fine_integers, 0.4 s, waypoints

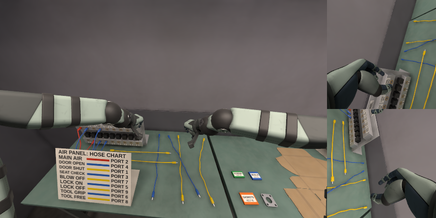R 546 -91 1161, 20 -17 -96, 81 58 7, 17, tips 13 18 105, 13 60 105, 5 36 62, -8 34 55. L 532 186 1183, 13 23 -96, -95 31 -6, 17, tips 13 -19 105, 13 -60 105, 5 -37 62, -8 -34 55. Base. Camera 142 4 1598, 81 9 -58, 11 -99 0
54597,-9077,116149,13330,25502,-866,1706,1267,1843,10471,1272,5998,10547,503,3621,6179,-819,3398,5518,53199,18647,118313,-17072,23297,1631,1695,1314,-1882,10457,1293,-6022,10523,514,-3651,6222,-824,-3379,5516,0,0,0

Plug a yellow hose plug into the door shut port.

54711,-8261,115549,13318,25487,-910,1718,1285,1851,10473,1211,5987,10542,481,3654,6184,-821,3400,5495,53157,19044,118313,-17071,23292,1603,1725,1368,-1788,10451,1280,-5911,10493,511,-3662,6244,-822,-3379,5527,0,0,0
